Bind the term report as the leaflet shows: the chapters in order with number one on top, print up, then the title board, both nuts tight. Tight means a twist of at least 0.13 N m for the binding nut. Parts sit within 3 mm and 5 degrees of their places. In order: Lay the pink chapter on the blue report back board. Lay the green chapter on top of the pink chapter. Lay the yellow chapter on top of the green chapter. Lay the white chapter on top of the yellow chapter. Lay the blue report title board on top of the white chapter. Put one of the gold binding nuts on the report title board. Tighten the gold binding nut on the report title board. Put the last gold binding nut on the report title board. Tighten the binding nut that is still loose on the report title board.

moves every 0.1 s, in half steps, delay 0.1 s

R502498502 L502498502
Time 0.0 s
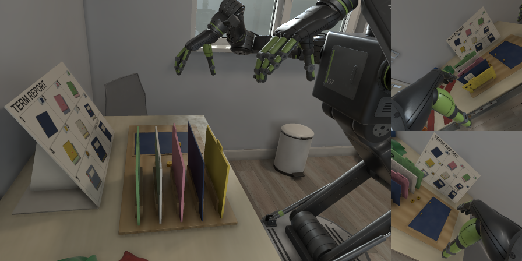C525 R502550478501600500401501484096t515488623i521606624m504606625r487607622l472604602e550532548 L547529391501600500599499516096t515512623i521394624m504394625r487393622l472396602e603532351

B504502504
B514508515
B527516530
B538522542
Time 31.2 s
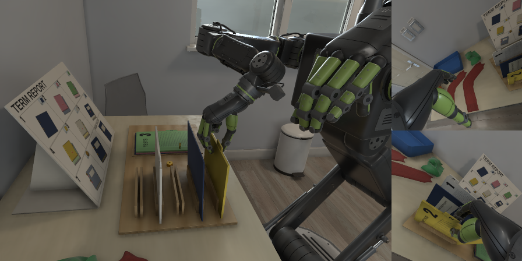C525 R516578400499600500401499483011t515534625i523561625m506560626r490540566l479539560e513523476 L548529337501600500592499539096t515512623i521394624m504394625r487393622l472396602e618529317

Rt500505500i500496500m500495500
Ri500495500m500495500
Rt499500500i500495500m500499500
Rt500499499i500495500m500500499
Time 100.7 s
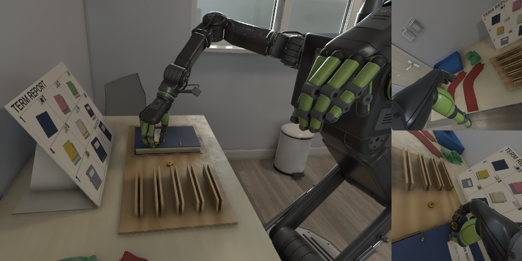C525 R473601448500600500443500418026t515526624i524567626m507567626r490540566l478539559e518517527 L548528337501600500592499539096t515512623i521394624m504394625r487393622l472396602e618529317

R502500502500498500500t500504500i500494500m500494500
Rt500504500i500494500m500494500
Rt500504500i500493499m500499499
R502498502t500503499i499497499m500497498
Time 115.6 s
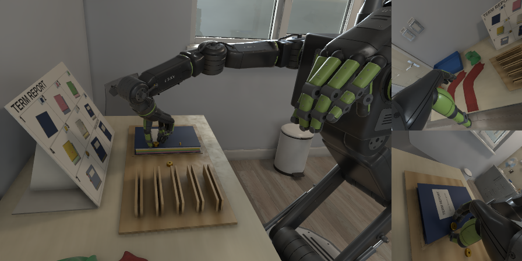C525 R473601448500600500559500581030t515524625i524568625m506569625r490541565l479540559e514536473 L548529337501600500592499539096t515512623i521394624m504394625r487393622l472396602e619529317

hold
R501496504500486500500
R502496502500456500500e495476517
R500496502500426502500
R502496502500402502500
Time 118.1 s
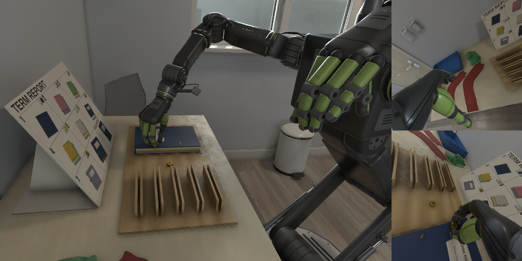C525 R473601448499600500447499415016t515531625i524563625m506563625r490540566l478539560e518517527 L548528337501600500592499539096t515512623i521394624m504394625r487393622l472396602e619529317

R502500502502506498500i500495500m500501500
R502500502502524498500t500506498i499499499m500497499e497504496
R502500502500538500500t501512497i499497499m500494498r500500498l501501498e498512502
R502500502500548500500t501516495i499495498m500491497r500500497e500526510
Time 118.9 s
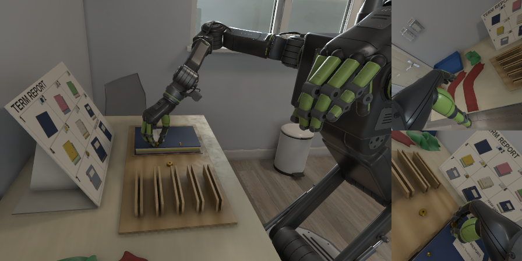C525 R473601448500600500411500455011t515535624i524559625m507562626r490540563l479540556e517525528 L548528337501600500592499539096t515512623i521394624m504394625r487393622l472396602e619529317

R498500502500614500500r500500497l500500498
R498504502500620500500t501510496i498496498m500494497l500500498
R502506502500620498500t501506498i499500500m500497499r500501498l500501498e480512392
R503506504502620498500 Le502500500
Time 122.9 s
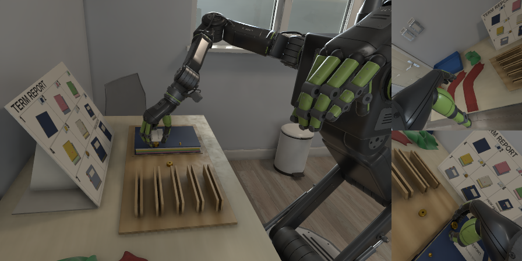C525 R474601448500600501417500444028t515525624i524568625m506568625r490540566l479539560e517516524 L548528338501600500592499539096t515512623i521394624m504394625r487393622l472396602e619529317

R496498503498454500500
R498498502500460502500t500505500i500496500m500495500e499514506
R500498502500474502500
Rt500505500i500496500m500495500
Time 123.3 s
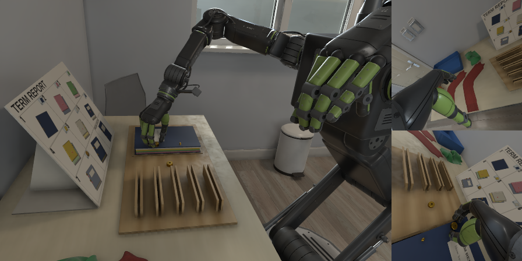C525 R473601448500600500443500418026t515526624i524568625m506567625r490540566l479539560e518514525 L548528337501600500592499539096t515512623i521394624m504394625r487393622l472396602e619529317

Rt500505500i500496500m500495500
Rt500505500i500496500m500495500
Rt500505500i500496500m500500499
R502498502500504500500t500500499i500496500
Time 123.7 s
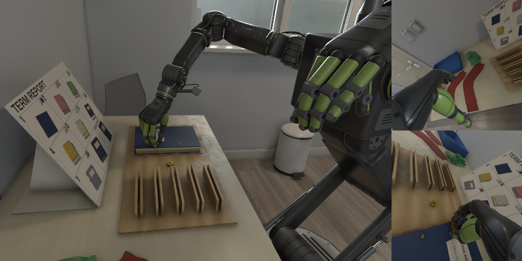C525 R473601448500600500447500415015t515532625i524562625m506562626r490540566l479539560e518516526 L548528337501600500592499539096t515512623i521394624m504394625r487393622l472396602e619529317

R502500502500518500500t500499499i500495500m500500499e500498498
R502500500500534500500t500507498i499498499m500495499l500500499e501506504
R502500502500546498500t501516496i498495498m500492498r500500498l500500497e500524510
R502500502500562498500t502519495i498494497m500491497r500500497l501500497e495550509
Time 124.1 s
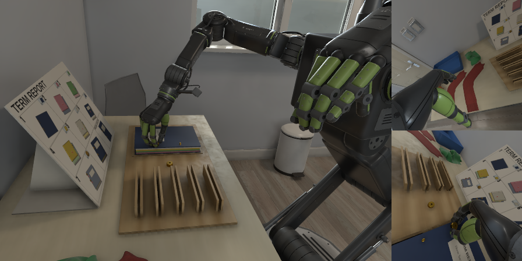C525 R473601448500600500436500423014t515532624i524559626m506563625r490540566l479539560e518516526 L548529337501600500592499539096t515512623i521394624m504394625r487393622l472396602e619529317

R500498502500578500500i499493497m500490496e492554499
R498500502498590502500t503518494i499491497m499488495r500500497l501501498
R498502502498600500500t502519492m499487494r500500497l500500498
R500506502500606498500t502513494i499496498m499492496l500500498
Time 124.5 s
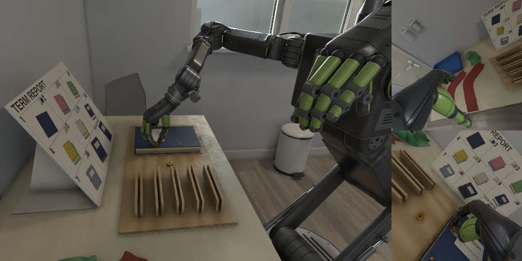C525 R473600448500600500405500468003t515540623i524556624m506560625r491540563l479540557e516525525 L548528337501600500592499539096t515512623i521394624m504394625r487393622l472396602e619529317

R500506502502608498500t502515494i498496498m500492496r500500497l500500498
R501506504502608498500i498496498m500492496l500501498e479510402
R503506504502608498500t503517493i499495498m500491496r500501497l500501498e487502401
R503506504502608498500 Le498502500
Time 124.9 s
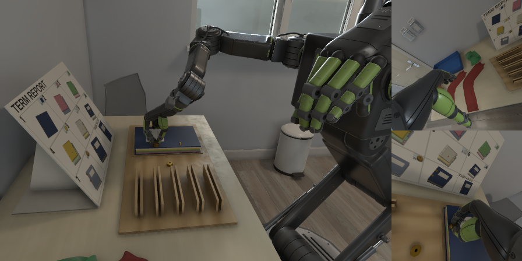C525 R473600448500600499411500545002t514540623i523555623m506559624r491540559l479540554e511527508 L548529337501600500592499539096t515512623i521394624m504394625r487393622l472396602e619529317

R503506506500608498500t504517493l500501498
R503506506500598498500r499501499
R505506505502582498500e505508434 Le500504500
R505506503500558498500e505492448
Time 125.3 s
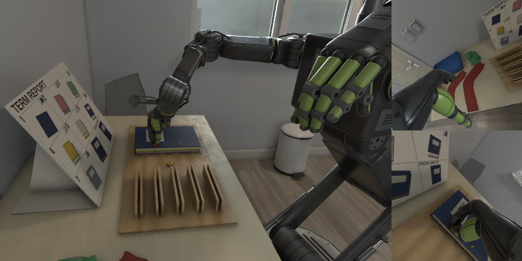C525 R473600448499600500468500595002t513540623i524555623m506559624r490541557l478541552e511530490 L548529337501600500592499539096t515512623i521394624m504394625r487393622l472396602e619529317

R503506504500526498500r500501499
R503506504500506498500
hold
hold
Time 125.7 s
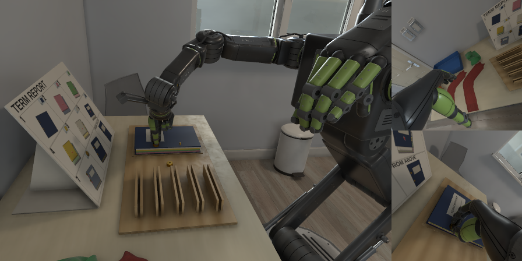C525 R473600448499600500493500600002t513540623i524555623m506559624r490542556l478542551e511529484 L548529337501600500592499539096t515512623i521394624m504394625r487393622l472396602e618529317

R505506503500520498500t504519492i498494498m499490496r500501499
R505508503500538498500
R505508503500546498500e505512469
R505508503500546498500t505520491e507508466
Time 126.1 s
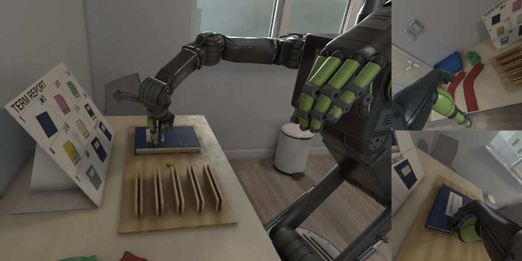C525 R473600448499600500512500599002t512540623i523555623m505559624r490543556l478542551e512530482 L548529337501600500592499539096t515512623i521394624m504394625r487393622l472396602e618529317

R505508503500546498500
R505508503498548498500
R505508503498546498500
R507508503498542498500
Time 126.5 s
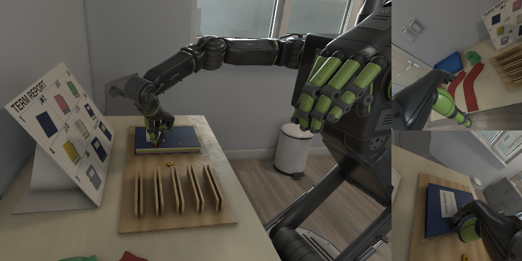C525 R472600448499600500545500589002t511540623i523554623m505559625r490543556l478542551e513532476 L548529337501600500592499539096t515512623i521394624m504394625r487393622l472396602e619529317

R507508503500528498500
hold
hold
hold
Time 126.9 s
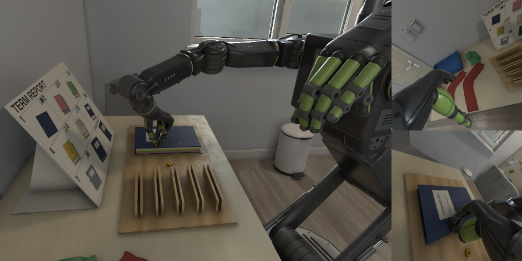C525 R473600448499600501559500581001t510540623i523554623m505558624r490543556l478542551e514535473 L548529337501600500592499539096t515512623i521394624m504394625r487393622l472396602e619529317

Rt507520492
Rt506512495i499499499m500496497r500499502l500499501
Rt505497500i500508501m501504500r500498506l500499503
Rt505487502i501513502m501510501l500499505
Rt504485502i501514503m501511502l500499504
Rt504484502i501508501m500507501r500500502
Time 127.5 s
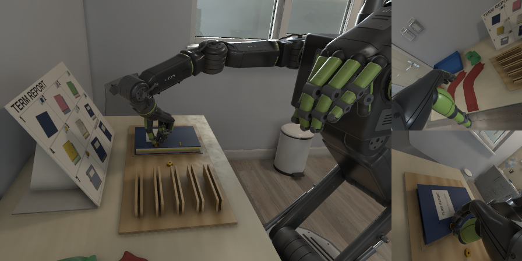C525 R473600448500600501559499581012t512537622i523564625m506564625r490541561l478540555e514535473 L548528337501600500592499539096t515512623i521394624m504394625r487393622l472396602e619529317

Rt504484502m500502500r500500502l500500502
Rt505484503r500500502
Rt501496501r500500502l501500502
Rt499503500r500500502
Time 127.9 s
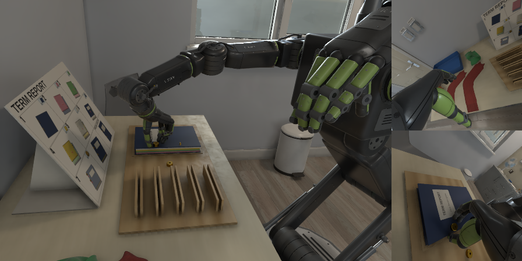C525 R473602448500600501559499581034t517519625i524569625m506568625r490541564l478540557e514536473 L547529337501600500592499539096t515512623i521394624m504394625r487393622l472396602e618529317

R502496502t498506499i500499500r500500502
R502496502498500500500l500500501
Rl500499501
Rt500501500
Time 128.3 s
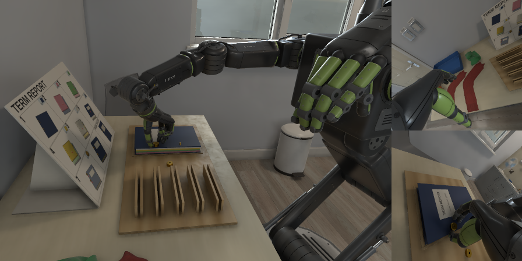C525 R473601448500600500559500581029t515524624i524568625m506568625r490541566l479540559e514535473 L548528337501600500592499539096t515512623i521394624m504394625r487393622l472396602e619529317

R500498502500496500500
R500496502500474500500
R502496502500448500500
R503496504500426502500
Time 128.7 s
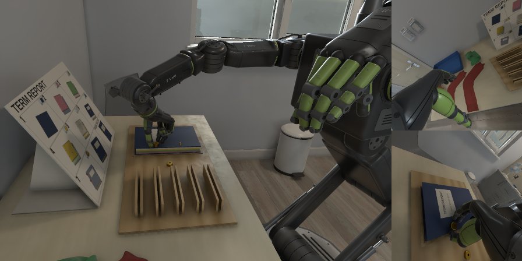C525 R473601448500600500548500588028t515525624i524568625m506568625r490541566l479539559e513534474 L548529337501600500592499539096t515512623i521394624m504394625r487393622l472396602e619529317

R500496502500412502500
R500496502500406500500
R502498502500404500500
R502498502500402500500
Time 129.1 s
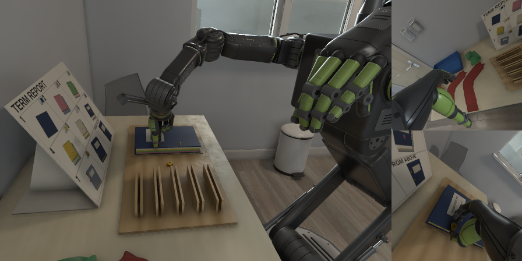C525 R473601448500600500483500599028t515525624i524568625m506568625r490541566l479539559e511527484 L548528337501600500592499539096t515512623i521394624m504394625r487393622l472396602e619529317

R502498502502404500500
R502498502502404500500
R502498500500406500500
R502500502500420500500e506480562
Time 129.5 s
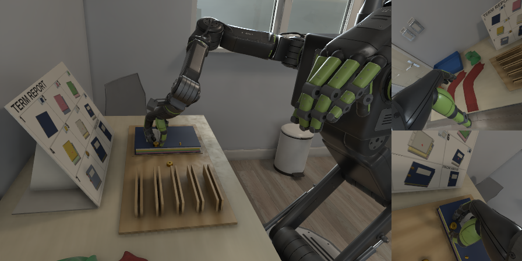C525 R473601448500600501422500562028t515525624i524568625m506568625r490541566l479539559e511520497 L548529337501600500592499539096t515512623i521394624m504394625r487393622l472396602e619529317

R502500502500438500500t500504500i500496500m500495500
R502500502500464500500
R500500502498488500500t500504500i500495500m500495500
Rt500504500i500495500m500495500
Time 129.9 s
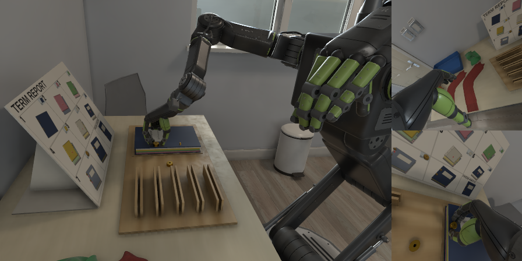C525 R473601448500600501404500528021t515528624i524564625m506564625r490541566l479539559e512517507 L548528337501600500592499539096t515512623i521394624m504394625r487393622l472396602e619529317

Ri500495500m500495500
Rt500503500i500495500m500495500
Rt500504500i499500500m500501500
Rt500508498i499496499m500496498r500500499
Rt501517494i498492496m500491495r500500497l501500498
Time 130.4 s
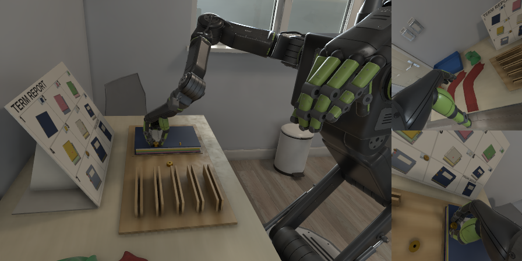C525 R473601448500600500404500528015t515532625i524561626m506561626r490541566l479539559e512517508 L548528337501600500592499539096t515512623i521394624m504394625r487393622l472396602e619529317

Rt502520493i498488496m499488495
Rt502515495i498491497m499491496r500500497l501501497
Rr500500497
R502498502500504500500l501500497
R502498502500522500500t502516495i498491497r500500497l500500498
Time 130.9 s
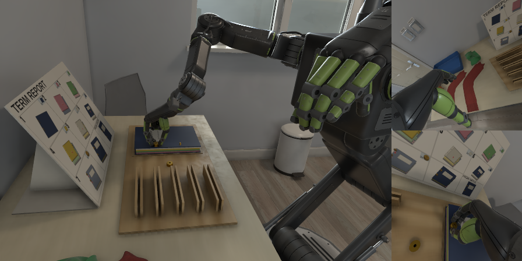C525 R473601448500600500404500528011t515533624i524560625m505559625r490541562l479540556e512517508 L548528337501600500592499539096t515512623i521394624m504394625r487393622l472396602e619529317

R500498502500540500500
R500498502500548500500t503517494i498490496m500491496r500501497l500500498
R503500504500552500500t503515495i499492497m500492497l500501498
R503500504500552500500r499501498l500501498
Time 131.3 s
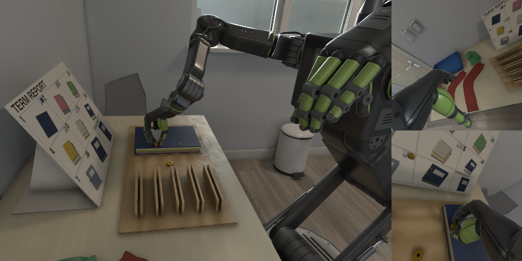C525 R473601448500600500414500551011t514534624i523559625m506560625r490541559l479540554e512519502 L548529337501600500592499539096t515512623i521394624m504394625r487393622l472396602e619529317

R503504504500548500500t502510497m500493497
R503506504500530498500t502509497m500493497r499501499l500501499
Rt503510496
Rt503511495i499496498m500492496r500501500
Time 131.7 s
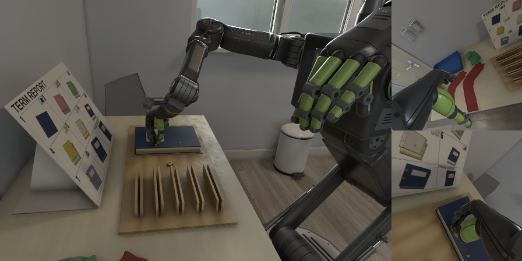C525 R473600448499600500434500575003t514539622i523555623m506559625r490542557l478541552e511521495 L548529337501600500592499539096t515512623i521394624m504394625r487393622l472396602e619529317

Rt503512495i499495498
R505506503500502500500t503513495m500491496
R504506501500520500500t503514494i498494498
R502506502500540498500t503515494m499490496
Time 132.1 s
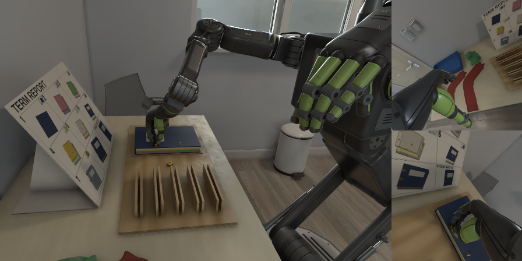C525 R473600448499600500437500578003t514539622i524555623m506559625r490542557l478541552e511521495 L548528337501600500592499539096t515512623i521394624m504394625r487393622l472396602e619529317

R503506504500550498500
R505506503500552498500
R505506503500552498500
R505504503500546498500t506516494m500489495r500501499
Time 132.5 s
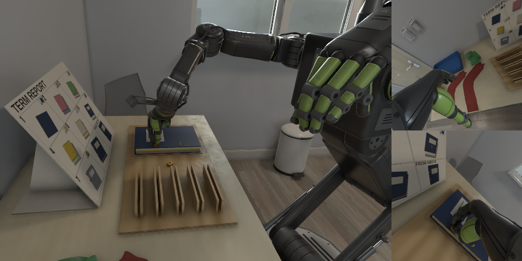C525 R472600448499600500469500595002t511539622i523554623m505559625r490542557l478541552e511524488 L548529337501600500592499539096t515512623i521394624m504394625r487393622l472396602e619529317

R507504503500530498500
hold
hold
R505506503498520498500
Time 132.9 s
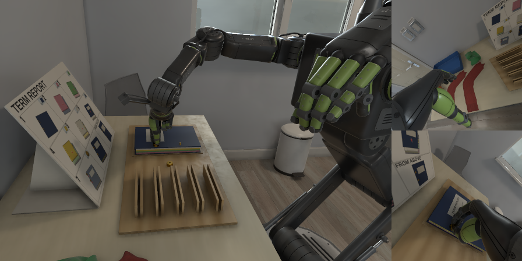C525 R473600448499600501487499599002t511539622i523554623m506558625r490543556l478541551e511527485 L548528337501600500592499539096t515512623i521394624m504394625r487393622l472396602e619529317

R505506503498542498500
R504506501500550498500
R502506502500550498500
R502506502498552500500
